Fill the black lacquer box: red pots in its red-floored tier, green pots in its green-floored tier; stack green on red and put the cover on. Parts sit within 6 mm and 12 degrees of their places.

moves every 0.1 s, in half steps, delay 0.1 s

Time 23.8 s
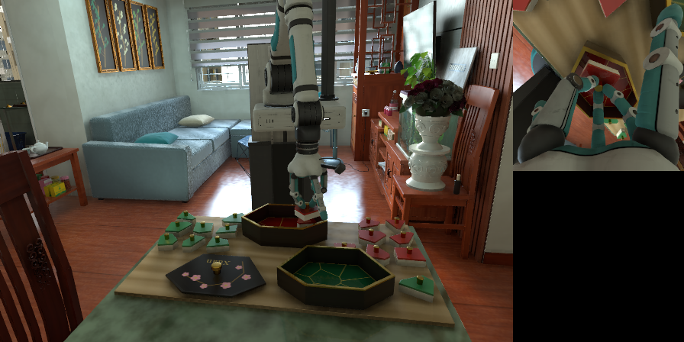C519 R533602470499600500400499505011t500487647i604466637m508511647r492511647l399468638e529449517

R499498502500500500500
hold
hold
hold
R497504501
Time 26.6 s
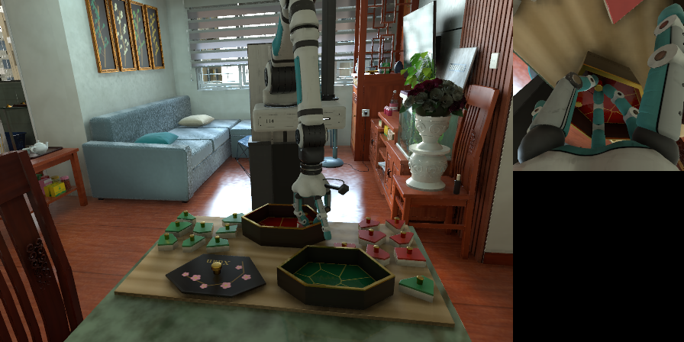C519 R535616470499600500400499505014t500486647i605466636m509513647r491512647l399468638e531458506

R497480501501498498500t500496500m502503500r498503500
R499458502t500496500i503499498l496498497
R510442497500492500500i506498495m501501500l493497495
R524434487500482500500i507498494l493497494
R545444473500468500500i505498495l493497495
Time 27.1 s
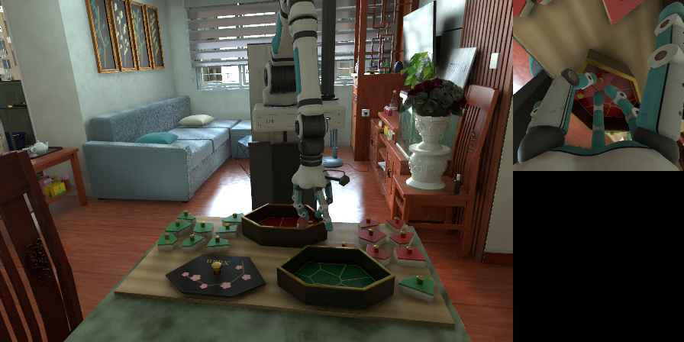C519 R536608469500600500400500502021t500481647i607465635m511515647r489515646l395467636e531453512

R564462461500456500500i504499497l495498496
R582482452500444500500
R593494445501436498500l498499499
R596498442501434498500
R596498442500434500500
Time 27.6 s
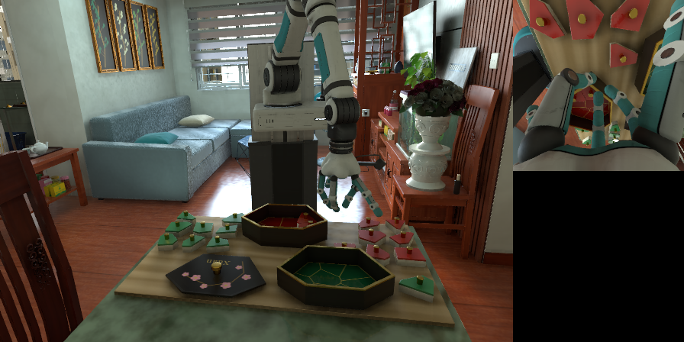C519 R556600458500600500409500458022t500481647i612464630m511515647r489515646l388464630e540453513

R596498444498434499500
R596498444499434497500
R587496450499440497500i500500499
R575498456499448497500
R554498468499462497500
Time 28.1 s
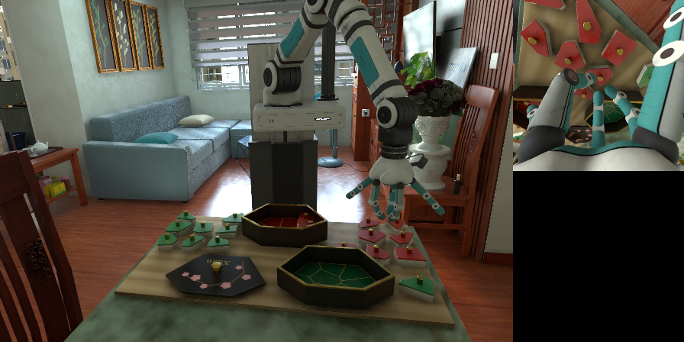C519 R582599442500600500451500413022t500481647i612464630m511515647r489515646l388464630e553464507

R535498478500474500500
R518496489500486500500i500500501
R510498497498494499500i499500502
Ri500500501
R499498502
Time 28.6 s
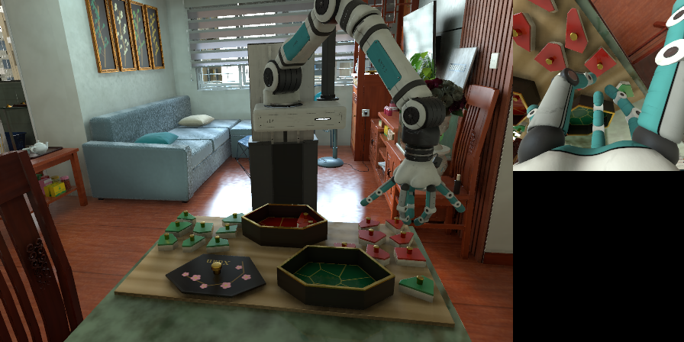C519 R592600436500600500473500404022t500481647i613464629m511515647r489515646l388464630e557469505

R497496501501500498500
hold
R497498501500500500500
R499498502
hold
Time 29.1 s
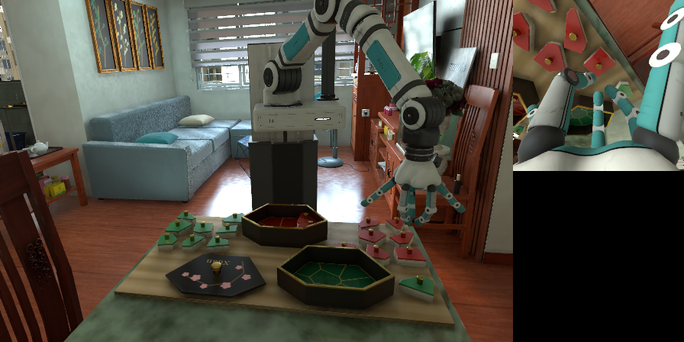C519 R592599436500600500473500404022t500481647i612464630m511515647r489515646l388464630e557470505

hold
R497518501
R499542502
R499560502
R500568500
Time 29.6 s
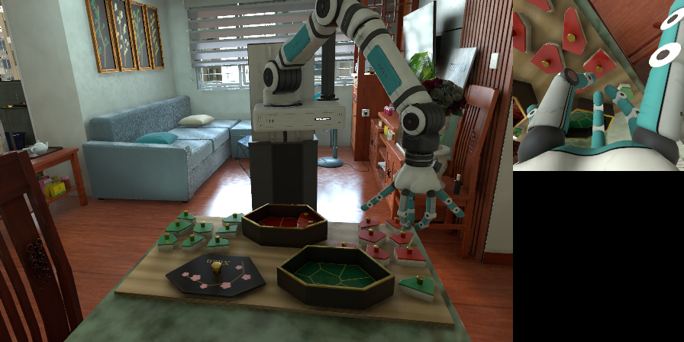C519 R592604436500600500473500404022t500481647i612464630m511515647r489515646l388464630e558473503

R497562501
R499546502498498499500
R499528502
R499516504
hold
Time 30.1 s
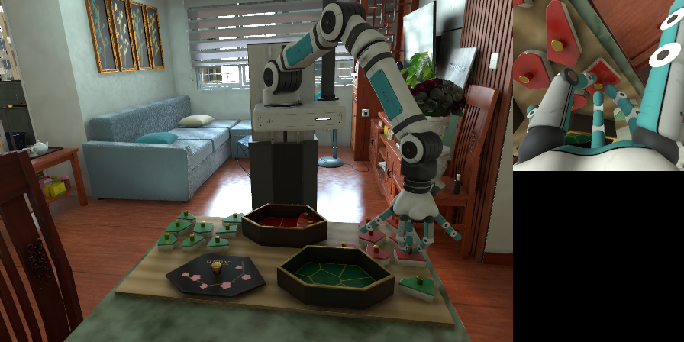C519 R593619436500600500474500404022t500481647i612464630m511515647r489515646l388464630e561482499

R497498501
hold
hold
R499500502t500502500m499498500r501499500
Rt500505500m497496500r503496500
Rt500505500
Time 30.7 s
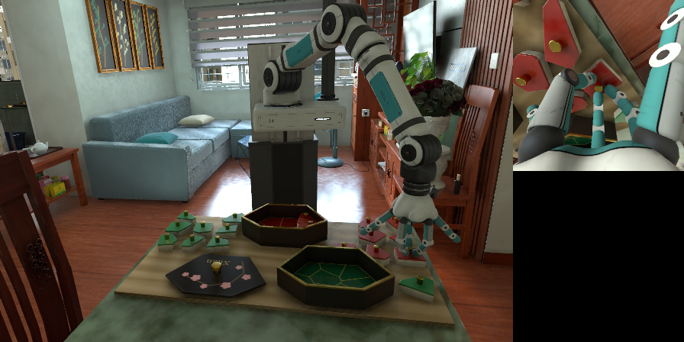C519 R593620436500600500474500404021t500482647i612464630m511515647r489515647l388464630e561483498

R497498501t500506500m497496500r503496500
Rt500505500m497495500r500499500
Rm497495500
Rt500503498m498498498r502497498
R499496504t500504497i498500502m498497497r503496498l502501502
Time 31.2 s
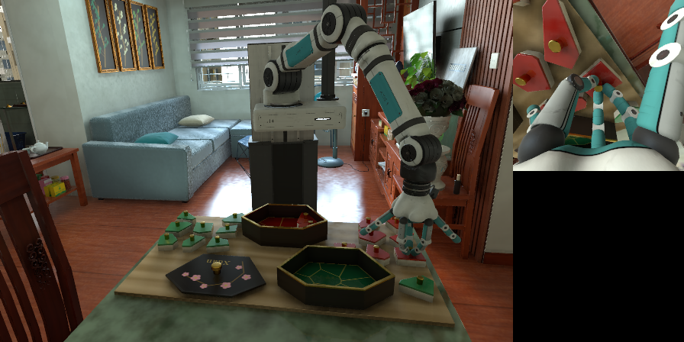C519 R593620436500600500474500404012t500487648i612464630m508511648r491512647l388464630e561483498

R499492504i497501503l503501503
R497482501i496501504l504501503
R497470501m498498498r502498498l503501503
R499448502
R497430503i498501501l503501503
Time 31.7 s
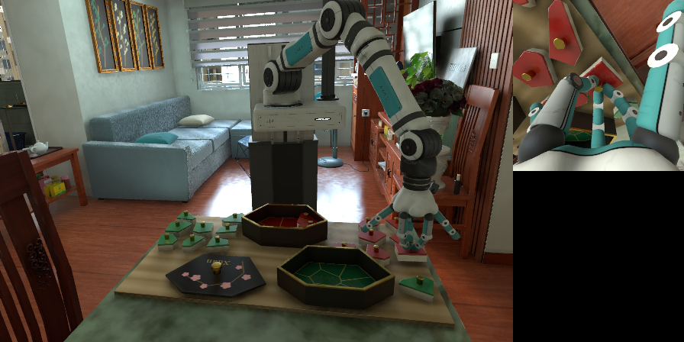C519 R592616436500600500474500404011t500487647i608465634m508511647r492512647l392465634e560480499

R486432510500494500500i498501501l502501502
R469448523502484501500t500503498i497501502r502497499l501500501
R448466539500470500500i496501503
R427482553500458500500
R409492568500448500500
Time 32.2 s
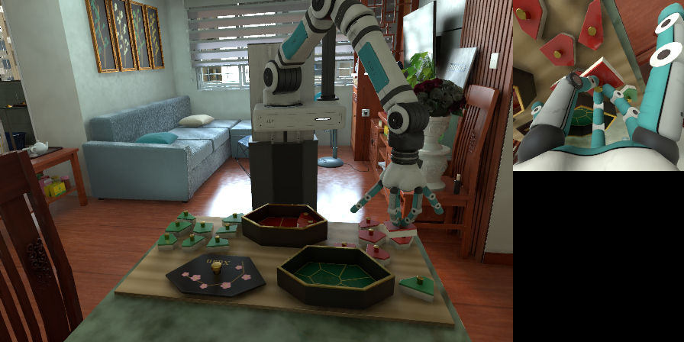C519 R584602442500600499491499400011t500487647i604466636m508511647r492512647l394465635e555467506

R400496575500440500500
R397498578502438501500
R397498578501438503500
R395498576499438502500
R395498578500438500500
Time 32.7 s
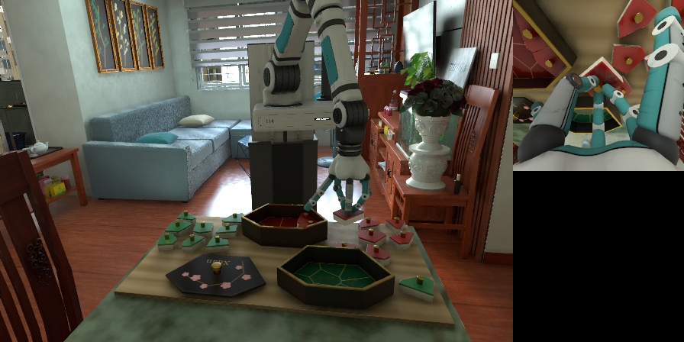C519 R556602463500600500546499411011t500487646i602467638m508511647r492512647l394465635e542453514

R397498578502438501500
R397498577501440503500
R406500569499446502500
R420500559499452502500
R443498544501464503500
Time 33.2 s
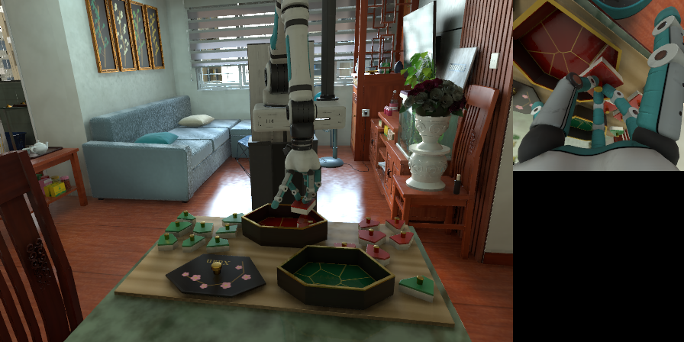C519 R529602482501600499586499449011t500487646i602467638m508511647r492512647l394465635e528445521

R462498529502478501500
R478498516500488500500
R489498509499494502500
hold
hold
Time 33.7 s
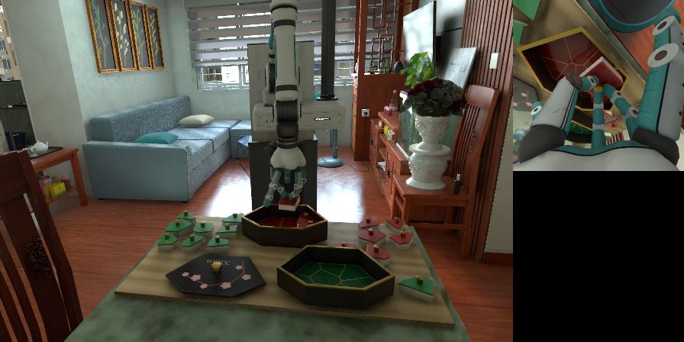C519 R521602488500600500593500464011t500487646i602467638m508511647r492512647l394465635e522444524

R497498501
hold
hold
hold
R498506499500498500500
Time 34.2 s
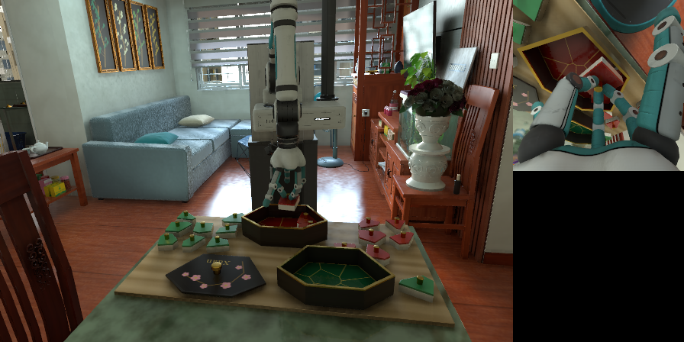C519 R521602488500600500593500464011t500487646i602467638m508511647r492512647l394465635e522444524

R498514495500496500500
R497524497
R497530501500498500500
R499538504
R501540504
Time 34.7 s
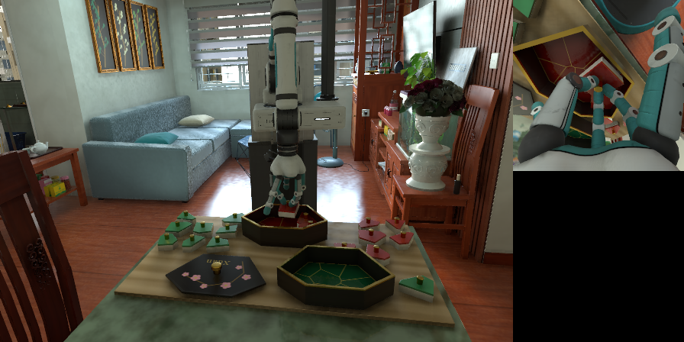C519 R521608487500600500594500466011t500487646i602467638m508511647r492512647l394465635e522447518

R502530505
R506518506
R506512506
R502512505
R499510502
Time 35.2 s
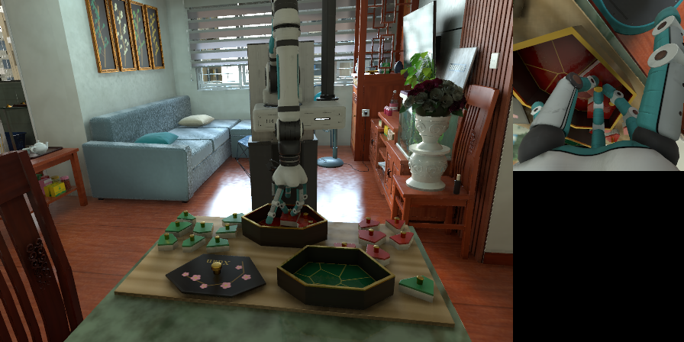C519 R522615488500600500594500466011t500487646i602467638m508511647r492512647l394465635e523453511

R499506502
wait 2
Rt500502499m498499499
Rt500501500m499500500r501499500
R497498501501500498500t500499500m501500500r500501500
Rm501501500
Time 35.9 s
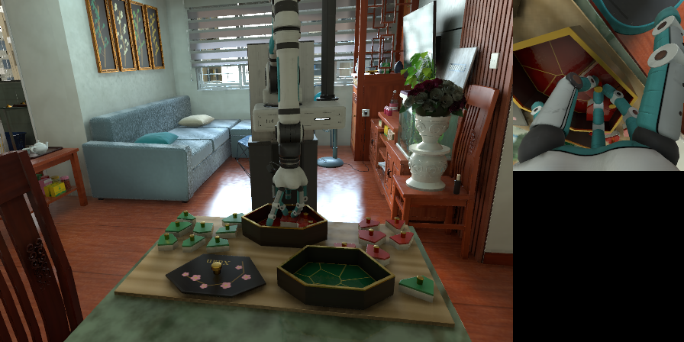C519 R522617488500600500594500466012t500487647i602467638m508511647r492512647l394465635e523455510

Rt500499500r499501500
R499498502t500499500m501501500r499501500
R499496502t500497500m502503500r498502500
R499478504t500496500r498502500
R501458503i503499498l498500498
R513440500500492500500i507498495l496499496
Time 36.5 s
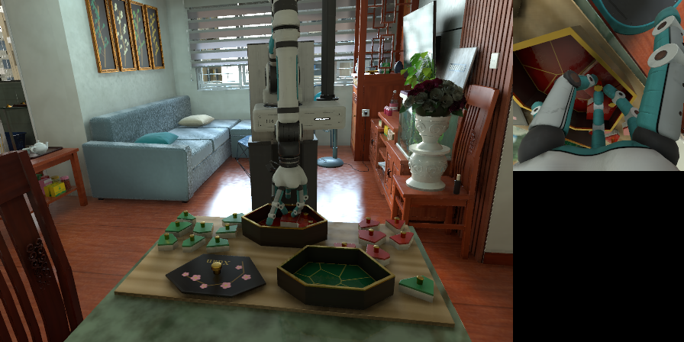C519 R522615488500600500594500466018t500484647i602467638m510514647r490514647l394465635e523453511

R530432498500482500500i508497494
R558444492500468500500i507498494l496499496
R582462488500454500500l497499497
R603480483500442500500i503499497
R617494481500434500500i503499497
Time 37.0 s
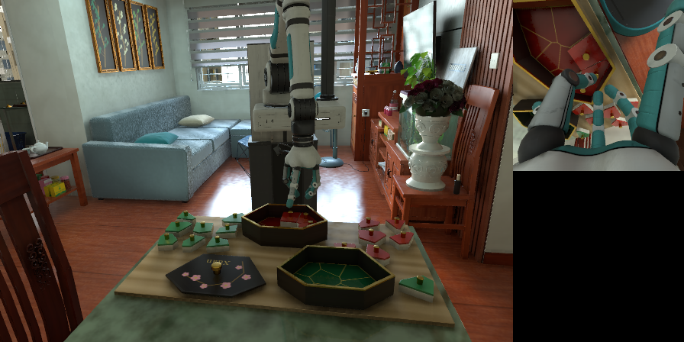C519 R535600487500600500599500489021t500482647i610464632m511515647r489515647l395466636e530443525

R623500481501432498500
R622500483501432498500i503499497
R612498484501438498500
R596498487501446498500
R571498491499460496500
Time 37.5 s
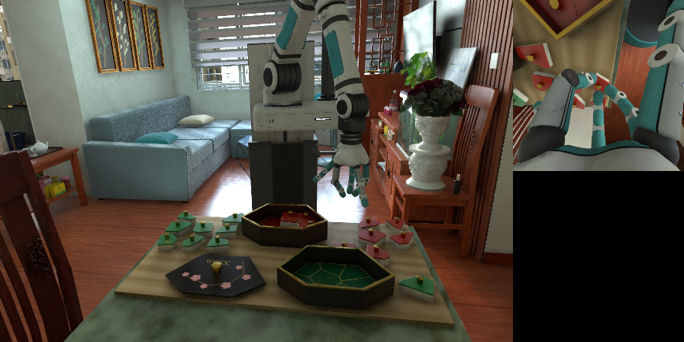C519 R568599481499600500587501550021t500482647i611464631m511515647r489515647l396466637e547447524

R546500495499474497500
R525498496501484498500
R511498499501492498500
R503498499
hold
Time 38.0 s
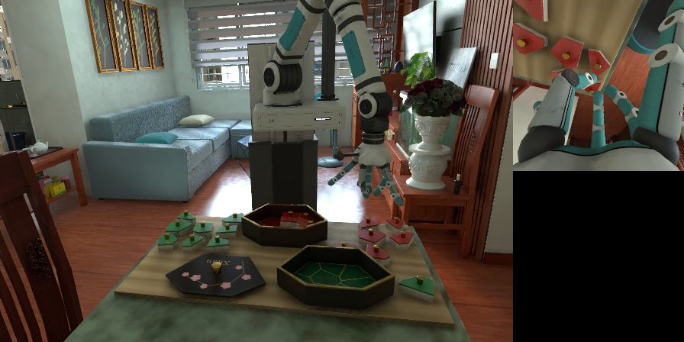C519 R580599480500600500572500569021t500482647i611464631m511515647r489515647l396466637e553449524

hold
hold
hold
R499520504500498500500
R499542504
R499560502
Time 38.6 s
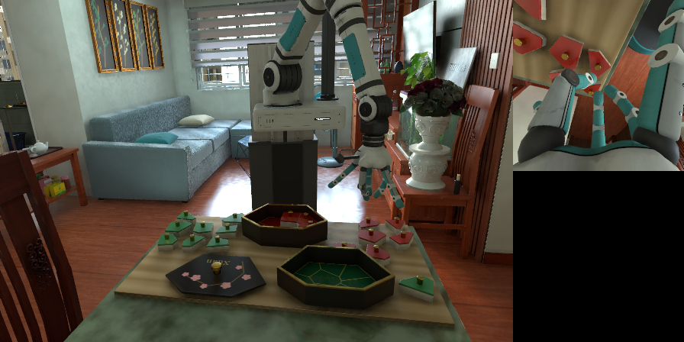C519 R580603480500600500572500570021t500482647i611464631m511515647r489515647l396466637e554450523

R498568499
R497560501
R497546503
R499530502
R499516502
